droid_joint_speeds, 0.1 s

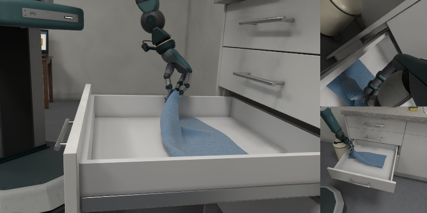R joints -25 52 111 -13 -30, 534 215 572, 9 -29 -95, 65 74 -17, 0, tips 14 29 123, 20 44 123, 5 44 124. Torso joints 456. Camera 972 -556 738, -53 82 -23, 83 55 5

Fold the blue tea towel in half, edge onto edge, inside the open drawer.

[-0.13, 0.39, -0.54, 0.22, 0.23, 1.00, 0.000, 0.000, 0.000, 0.000, 0.000, 0.000, 0.000, 0.000, 0.000, 0.000]
